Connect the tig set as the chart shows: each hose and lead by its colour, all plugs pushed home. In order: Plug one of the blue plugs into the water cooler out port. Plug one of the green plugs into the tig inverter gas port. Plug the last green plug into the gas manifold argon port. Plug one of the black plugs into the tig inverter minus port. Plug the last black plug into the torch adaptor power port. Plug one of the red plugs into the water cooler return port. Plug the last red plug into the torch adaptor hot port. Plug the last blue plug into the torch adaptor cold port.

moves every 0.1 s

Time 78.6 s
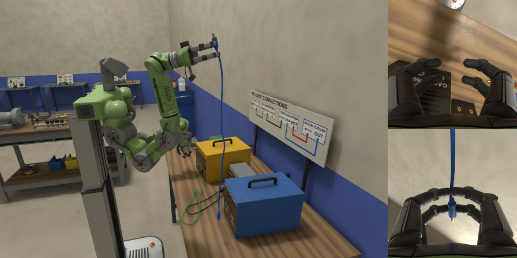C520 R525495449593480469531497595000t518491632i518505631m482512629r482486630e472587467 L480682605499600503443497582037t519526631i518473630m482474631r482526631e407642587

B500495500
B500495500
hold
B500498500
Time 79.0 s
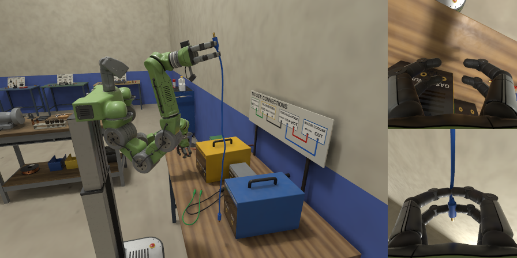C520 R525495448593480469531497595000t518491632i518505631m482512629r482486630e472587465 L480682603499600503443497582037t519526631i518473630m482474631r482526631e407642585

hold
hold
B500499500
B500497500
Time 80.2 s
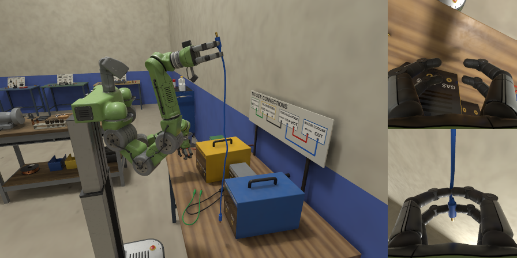C520 R527495442593480469531497595000t518491632i518505631m482512629r482486630e474587459 L482682598499600503443497582037t519526631i518473630m482474631r482526631e409642580

B501490500
B501489500
B501489500
B500489500
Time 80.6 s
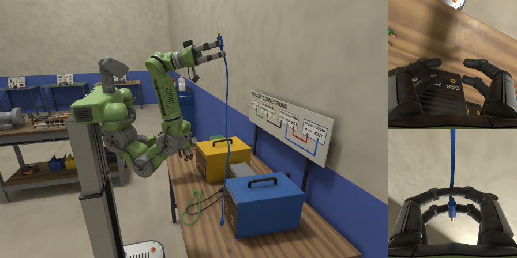C520 R529495438593480469531497595000t518491632i518505631m482512629r482486630e475587455 L483683594499600503443497582037t519526631i518473630m482474631r482526631e410642575

B500489500
B501489500
B501489500
B501490500
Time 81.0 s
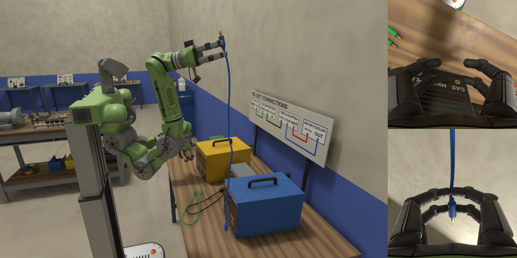C520 R529495434593480469531497595000t518491632i518505631m482512629r482486630e476587451 L484682589499600503443497582037t519526631i518473630m482474631r482526631e412642571

B501490500
B501490500
B501491500
B501492500
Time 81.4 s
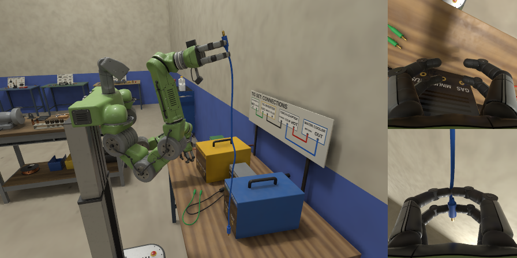C520 R531495430593480469531497595000t518491632i518505631m482512629r482486630e478587447 L486682585499600503443497582037t519526631i518473630m482474631r482526631e413642567

B500493499
B500493500
B500494500
B501495500
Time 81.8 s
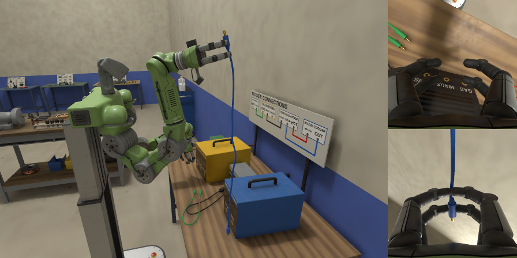C520 R532495427593480469531497595000t518491632i518505631m482512629r482486630e478587444 L486682583499600503443497582037t519526631i518473630m482474631r482526631e414642564

B500497500
B500498500
hold
hold
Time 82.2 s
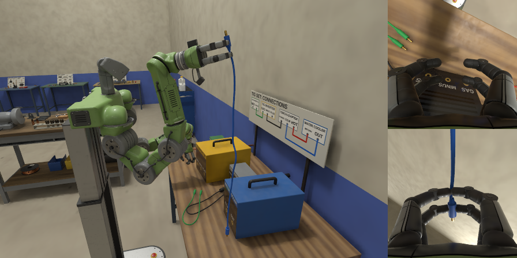C520 R532495426593480469531497595000t518491632i518505631m482512629r482486630e479587443 L487682582499600503443497582037t519526631i518473630m482474631r482526631e414642563

B500499500
B500498500
B500496500
B501495500
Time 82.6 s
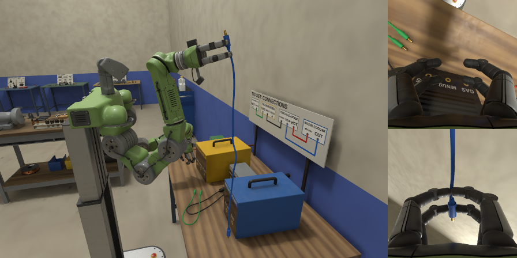C520 R532495426593480469531497595000t518491632i518505631m482512629r482486630e479587442 L487682581499600503443497582037t519526631i518473630m482474631r482526631e414642563

B501494500
B501494500
B500493500
B500492500
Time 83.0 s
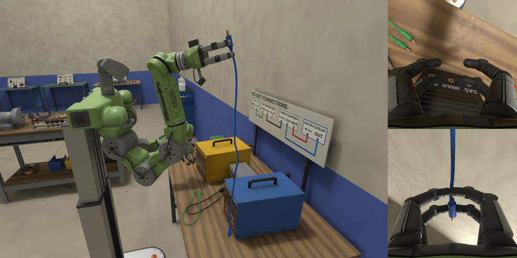C520 R533495423593481469531497595000t518491632i518505631m482512629r482486630e480587440 L488683578499600503443497582037t519526631i518473630m482474631r482526631e415642560

B501491500
B501491500
B501490500
B501490500
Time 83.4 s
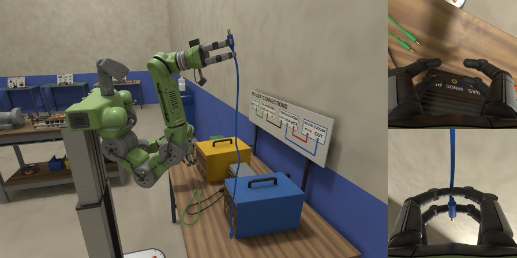C520 R534495419593480469532497595000t518491632i518505631m482512629r482486630e481587436 L489682575499600503443497582037t519526631i518473630m482474631r482526631e416642556

B501489500
B500489500
B500489500
B501489500
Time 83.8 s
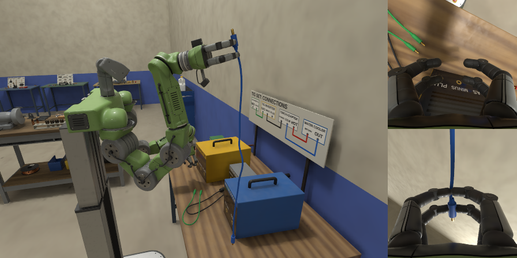C520 R536495415593480469531497595000t518491632i518505631m482512629r482486630e482587432 L490682570499600503443497582037t519526631i518473630m482474631r482526631e417642552

B501489500
B501489500
B501490500
B501490500
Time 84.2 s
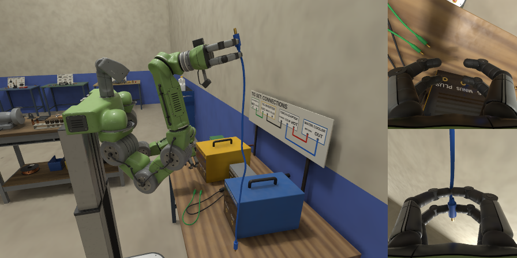C520 R537495411593480469531497595000t518491632i518505631m482512629r482486630e483587427 L491682566499600503443497582037t519526631i518473630m482474631r482526631e419642548

B501491500
B501492500
B500493500
B500493500
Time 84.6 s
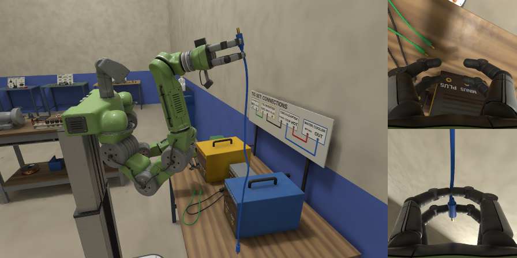C520 R538495407593480469531497595000t518491632i518505631m482512629r482486630e484587424 L493682562499600503443497582037t519526631i518473630m482474631r482526631e420642544

B500494500
B501495500
B500496500
B500497500
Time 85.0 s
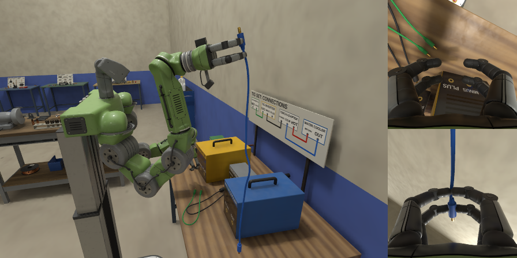C520 R539495405593480469531497595000t518491632i518505631m482512629r482486630e485587422 L493682560499600503443497582037t519526631i518473630m482474631r482526631e421642542

hold
B500499500
hold
B500498500
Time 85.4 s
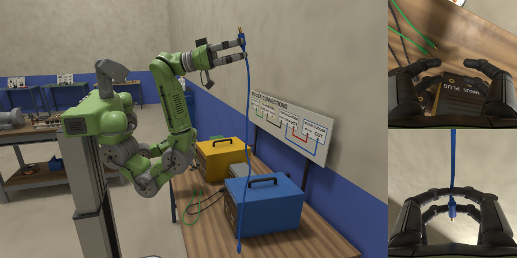C520 R539495404593480469531497595000t518491632i518505631m482512629r482486630e485587421 L493682560499600503443497582037t519526631i518473630m482474631r482526631e421642542

B501497500
B501495500
B501494499
B500493500
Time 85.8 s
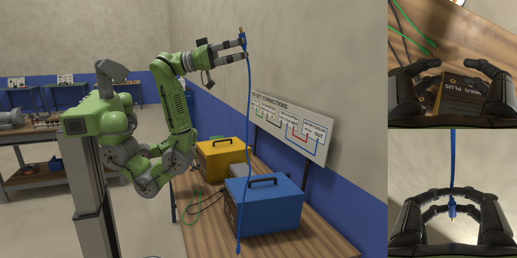C520 R539495403593480469532497595000t518491632i518505631m482512629r482486630e486587420 L494683558499600503443497582037t519526631i518473630m482474631r482526631e421642540

B500492500
B501491500
B501490500
B501490500
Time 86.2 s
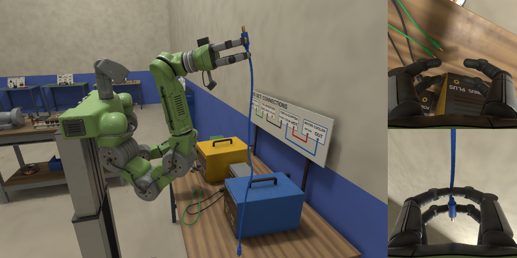C520 R540495399593480469532497595000t518491632i518505631m482512629r482486630e487587416 L495682555499600503443497582037t519526631i518473630m482474631r482526631e422642536

B501489500
B501489500
B500489500
B500490500
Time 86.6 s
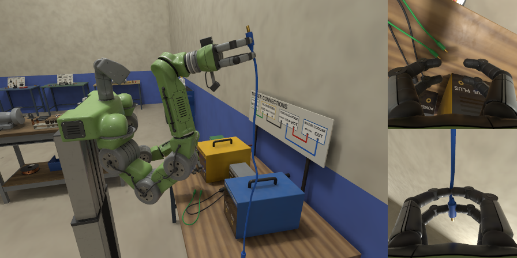C520 R542495395593480469532497595000t518491632i518505631m482512629r482486630e488587412 L496683551499600503443497582037t519526631i518473630m482474631r482526631e424642532

B501490500
B501490500
B501490500
B501491500
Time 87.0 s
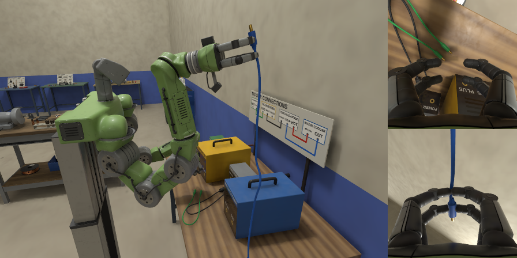C520 R543495391593480469532497595000t518491632i518505631m482512629r482486630e489587408 L498682546499600503443497582037t519526631i518473630m482474631r482526631e425642528

B501493500
B500494500
B500495500
B500496500
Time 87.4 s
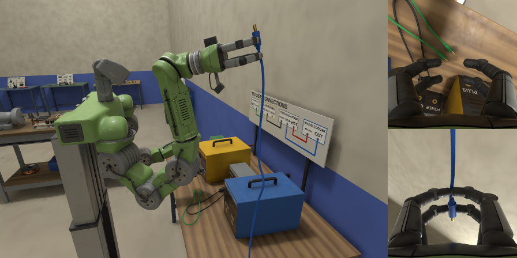C520 R544495388593481469532497595000t518491632i518505631m482512629r482486630e490587405 L499682544499600503443497582037t519526631i518473630m482474631r482526631e426642525

B500497500
hold
hold
B500499500
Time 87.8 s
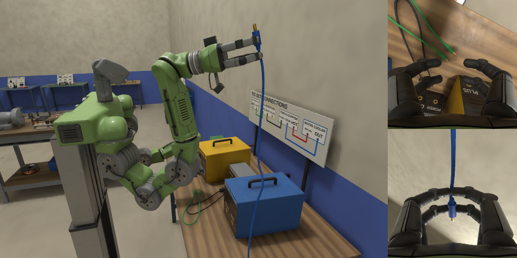C520 R544495387593480469532497595000t518491632i518505631m482512629r482486630e490587404 L499682543499600503443497582037t519526631i518473630m482474631r482526631e426642525

B500498500
B501496500
B501495500
B501494500
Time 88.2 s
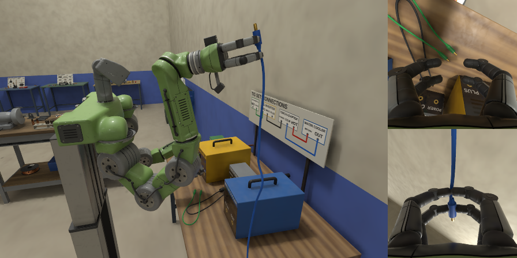C520 R544495386593480469532497595000t518491632i518505631m482512629r482486630e491587403 L499682542499600503443497582037t519526631i518473630m482474631r482526631e426642523

B500494499
B500493499
B500492500
B501491501
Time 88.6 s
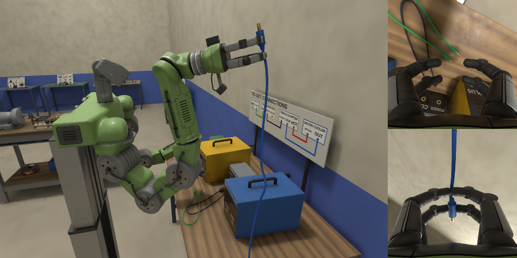C520 R545495383593480468532497595000t518491632i518505631m482512629r482486630e491587400 L500682539499600503443497582037t519526631i518473630m482474631r482526631e427642520

B501490500
B501490500
B501489500
B501489500
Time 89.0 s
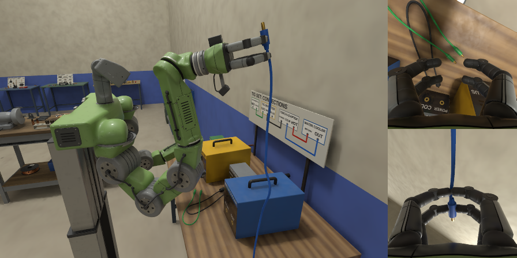C520 R546495379593480468532497595000t518491632i518505631m482512629r482486630e493587396 L501682535499600503443497582037t519526631i518473630m482474631r482526631e429642516

B501489500
B500489500
B500489500
B501489500
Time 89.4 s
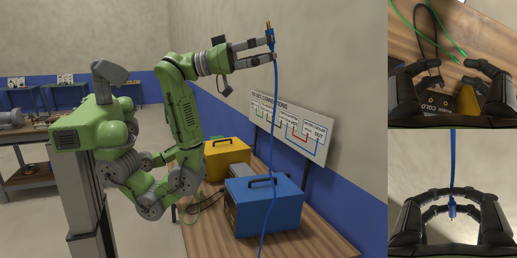C520 R548495374593480468532497595000t518491632i518505631m482512629r482486630e494587391 L502682530499600503443497582037t519526631i518473630m482474631r482526631e430642512

B501490500
B501490500
B501491500
B501491500
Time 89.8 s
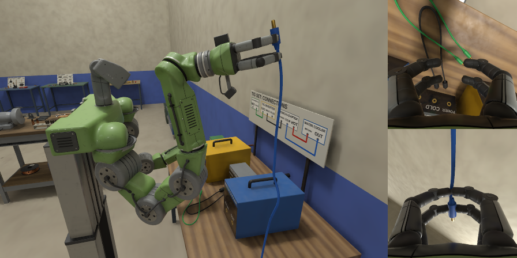C520 R549495370593480468532497595000t518491632i518506632m482512629r482486630e495587388 L504682526499600503443497582037t519526631i518473630m482474631r482526631e431642508

B500492500
B500493500
B501494500
B501495500
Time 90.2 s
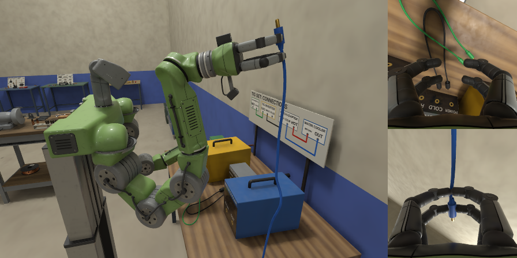C520 R550495367593480468532497595000t518491632i518506632m482512629r482486630e496587385 L505682523499600503443497582037t519526631i518473630m482474631r482526631e432642505

B500496500
B500497500
hold
B500499500
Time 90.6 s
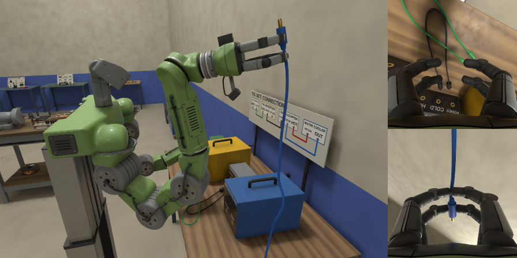C520 R550495366593480468532497595000t518491632i518506632m482512629r482486630e497587383 L505682522499600503443497582037t519526631i518473630m482474631r482526631e432642504

B500497500
B500496500
hold
hold
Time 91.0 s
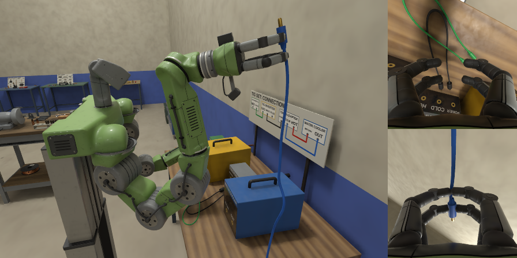C520 R550495365593480468532497595000t518491632i518506632m482512629r482486630e497587382 L505682521499600503443497582037t519526631i518473630m482474631r482526631e433642503

hold
hold
hold
hold
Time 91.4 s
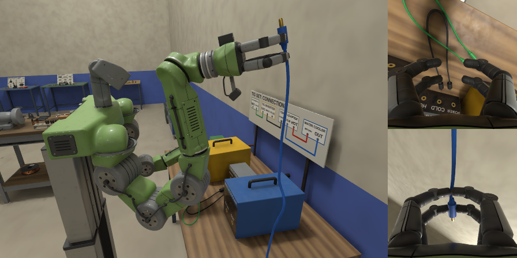C520 R550495365593480468532497595000t518491632i518506632m482512629r482486630e497587382 L505682521499600503443497582037t519526631i518473630m482474631r482526631e433642502

hold
hold
hold
hold
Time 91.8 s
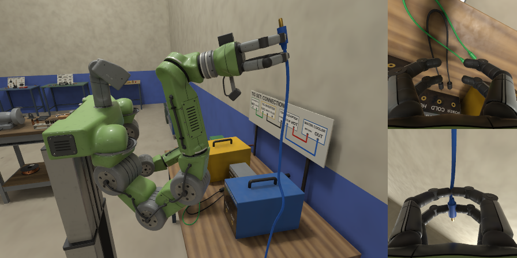C520 R550495365593480468532497595000t518491632i518506632m482512629r482486630e497587382 L505682521499600503443497582037t519526631i518473630m482474631r482526631e433642503

hold
hold
hold
hold
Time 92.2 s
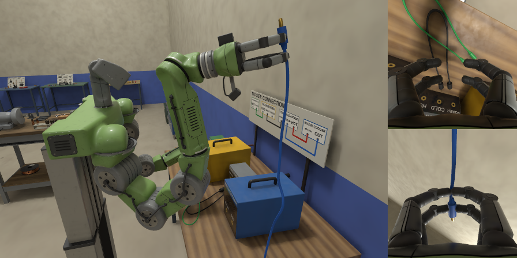C520 R550495365593480468532497595000t518491632i518506632m482512629r482486630e497587382 L505682521499600503443497582037t519526631i518473630m482474631r482526631e433642503

hold
hold
hold
hold
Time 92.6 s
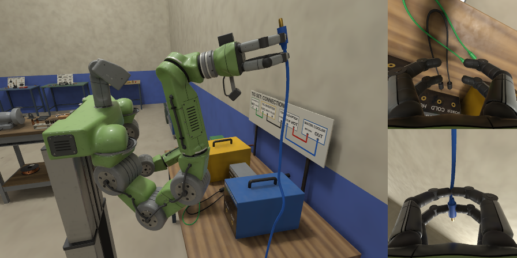C520 R550495365593480468532497595000t518491631i518506632m482512629r482486630e497587382 L505682521499600503443497582037t519526631i518473630m482474631r482526631e433642503

hold
hold
hold
hold
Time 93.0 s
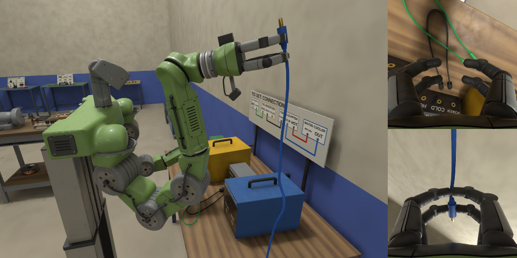C520 R550495365593480468532497595000t518491631i518506632m482512629r482486630e497587382 L505682521499600503443497582037t519526631i518473630m482474631r482526631e433642503

hold
R503500509500498500500
R508501518500496500500
R516501526500494500500
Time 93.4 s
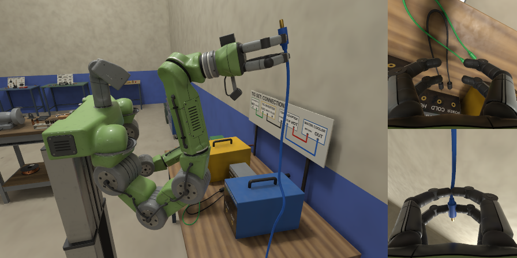C520 R552496368594481471529497596000t518491631i518506632m482512629r482486630e498588385 L505682521499600503443497582037t519526631i518473630m482474631r482526631e433642503

R522501531500492500500
R527503534500491501500
R530503534500491501500
R533503533500491500500
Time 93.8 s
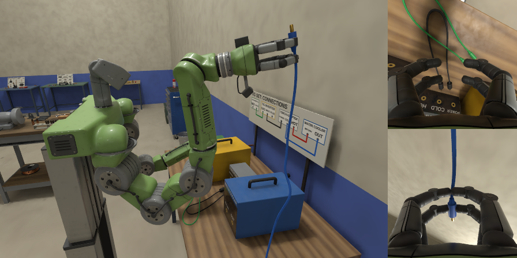C520 R564497382597482482518497598000t518491631i518506632m482512629r482486630e502589393 L505683521499600503443497582037t519526631i518473630m482474631r482526631e433642503

R536502533500491500500
R541503534500490500500
R545503537499490500500
R548504538499491500500
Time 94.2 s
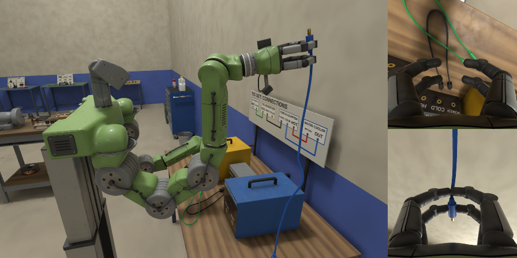C520 R579498396598483494506497600000t518491631i518506632m482512629r482486630e507589400 L505682521499600503443497582037t519526631i518473630m482474631r482526631e432642502

R548504538499493500500
R547506536498494501500
R546507534497495501500
R542508531497495501500
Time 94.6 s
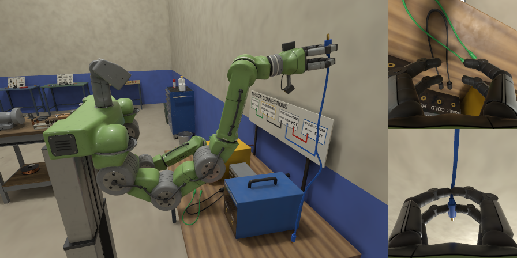C520 R603501414599485504496500600000t518491631i518506632m482512629r482486630e512586408 L505682521499600503443497582037t519526631i518473630m482474631r482526631e432642502

R537509528497496501500
R534511526496496501500
R530512524496497501500
R520514518497497502500
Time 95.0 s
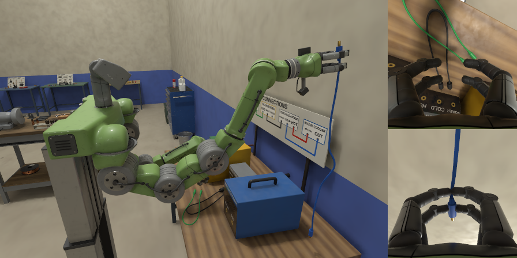C520 R618506426599487510490505599000t518491631i518506632m482512629r482486630e514583413 L505682521499600503443497582037t519526631i518473630m482474631r482526631e432642502

R510515512498498502500
R502516505498499503500
R497518500498499503500
R492521496499500504500
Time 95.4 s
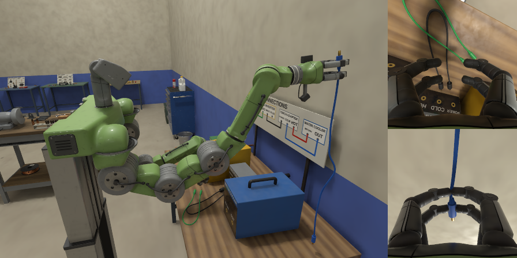C520 R621513430599492513488508599000t518491631i518506632m482512629r482486630e514586414 L505682521499600503443497582037t519526631i518473630m482474631r482526631e432642502

R489526495499500505500
R481528497499500506500
R472531498500499506500
R464531501500499506500
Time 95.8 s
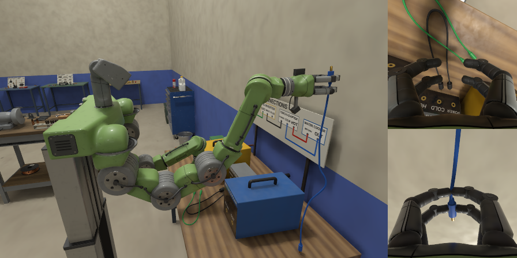C520 R614526429599499513487508599000t518491631i518506632m482512629r482486630e512596413 L505683521499600503443497582037t519526631i518473630m482474631r482526631e432642502

R459531502501499506500
R457528504501498506500
R457526504501498506500
R457527504501498507500
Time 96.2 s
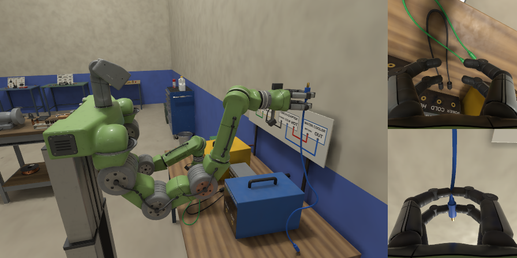C520 R597539430599507516484505599000t518491631i518506632m482512629r482486630e505609414 L505682521499600503443497582037t519526631i518473630m482474631r482526631e432642502

R457529504501498507500e477521501
R458530503501498507500
R460530503501498507500
R462533503501498509500
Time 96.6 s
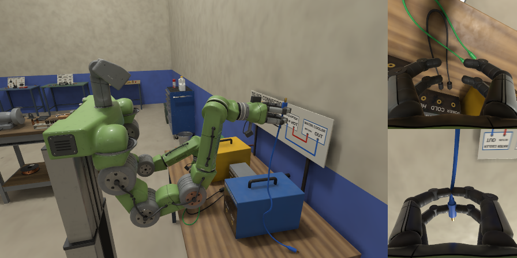C520 R582550431597514518481503598000t518491631i518506632m482512629r482486630e495619414 L505682521499600503443497582037t519526631i518473630m482474631r482526631e433642503

R464536504500498510500
R467536505500498510500
R469535506500498510500
R469536506500498510500
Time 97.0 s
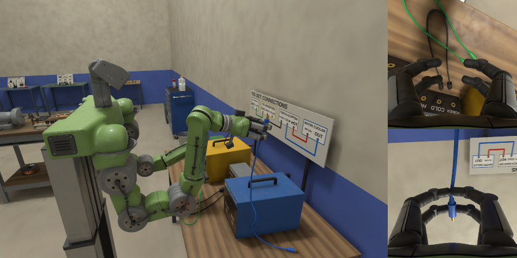C520 R566568433594527521478499598000t518491631i518506632m482512629r482486630e485627414 L505682521499600503443497582037t519526631i518473630m482474631r482526631e433642503

R468538506500498511500
R468540505500498512500
R470542504499498512500
R474543504499499513500
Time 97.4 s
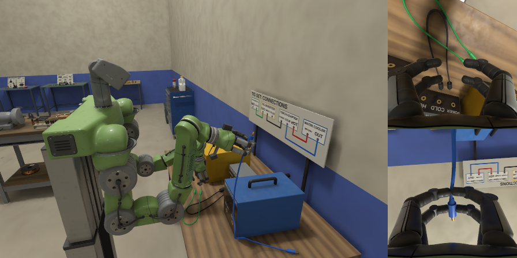C520 R553585435588541524476496597000t518491631i518506632m482512630r482486630e474635413 L505682521499600503443497582037t519526631i518473630m482474631r482526631e433642503

R476544503499499514500
R477545503498499514500
R476545502498498514500
R477544502498498514500e473510492
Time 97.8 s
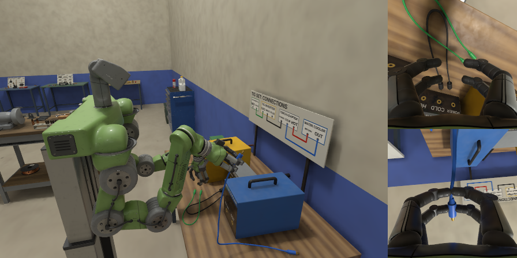C520 R544605437579557524475494597000t518491631i518506632m482512630r482486630e463642410 L505683521499600503443497582037t519526631i518473630m482474631r482526631e433642503

R479544503498499515500e474508493
R482546504497499516500e478506494
R484549503496499517500e480504494 Le500501500
R486548503495500517500
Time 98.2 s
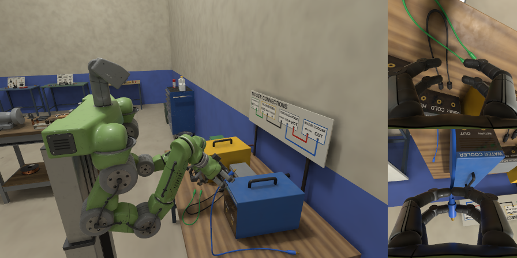C520 R536623438566571523475492597000t518491631i518506632m482512630r482486630e453645407 L505682521499600503443497582037t519526631i518473630m482474631r482526631e433641503

R487546504495500517500
R487546504495499517500
R486547504495499517500
R486548505494500518500
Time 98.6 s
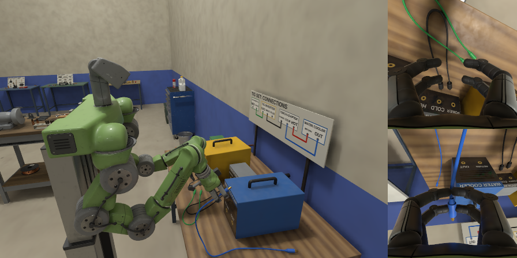C520 R530647440544588516476494597000t518491631i518506632m482512630r482486630e448645406 L505682521499600503443497582037t519526631i518473630m482474631r482526631e433642503

R488547506494500518500
R489547507493500518500
R489547508493500519500
R490546509493500518500
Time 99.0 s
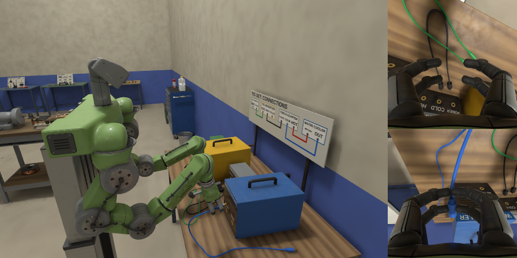C520 R524668442519598507478498597000t518491632i518506632m482512630r482486630e449645407 L505682521499600503443497582037t519526631i518473630m482474631r482526631e433642503

R491545509494500516500
R492544512495501512500
R494543515497503509500
R497541520499504505500
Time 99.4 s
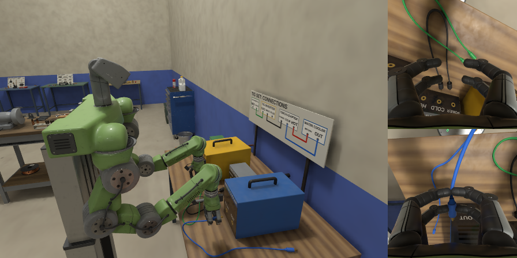C520 R520688447499600498480502598000t518491632i518506632m482512630r482486630e454648411 L505682521499600503443497582037t519526631i518473630m482474631r482526631e433642503

R499538522500505502500
R502532521501504500500
R506527518501503499500
R513520514
